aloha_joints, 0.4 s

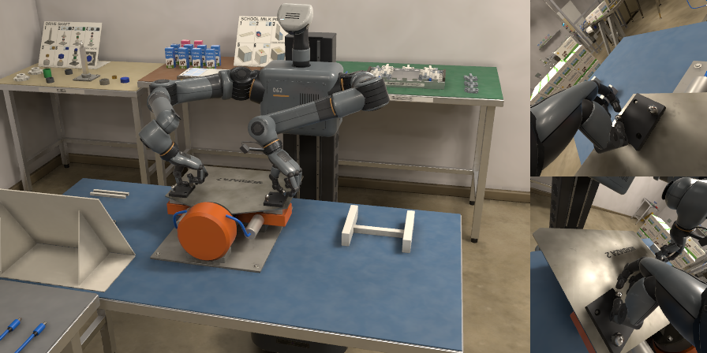R joints 64 72 -57 91 127 -89 -84, 531 -250 123, -1 0 -100, -46 89 1, 8, tips 17 29 108, 25 63 109, 6 44 75, -13 40 66. L joints 98 42 -93 113 82 -104 157, 522 59 123, 1 0 -100, -38 -92 0, 9, tips 17 -28 108, 26 -64 109, 6 -44 75, -13 -40 66. Torso joints 586. Base. Camera 2228 515 990, -87 -27 -41, -28 96 -3
[1.706, 0.727, -1.623, 1.970, 1.425, -1.817, 2.731, 0.09, 0.017, -0.028, 0.108, 0.026, -0.064, 0.109, 0.006, -0.044, 0.075, -0.013, -0.040, 0.066, 1.119, 1.253, -0.999, 1.584, 2.221, -1.556, -1.474, 0.08, 0.017, 0.029, 0.108, 0.025, 0.063, 0.109, 0.006, 0.044, 0.075, -0.013, 0.040, 0.066, 0.586, 0.000, 0.000, 0.000]

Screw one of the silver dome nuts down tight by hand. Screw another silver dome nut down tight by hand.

[1.706, 0.727, -1.623, 1.969, 1.426, -1.816, 2.729, 0.10, 0.017, -0.029, 0.108, 0.025, -0.064, 0.109, 0.006, -0.044, 0.075, -0.013, -0.040, 0.066, 1.158, 1.218, -1.033, 1.546, 2.218, -1.619, -1.533, 0.08, 0.017, 0.029, 0.108, 0.025, 0.063, 0.109, 0.006, 0.044, 0.075, -0.013, 0.040, 0.067, 0.586, 0.000, 0.000, 0.000]
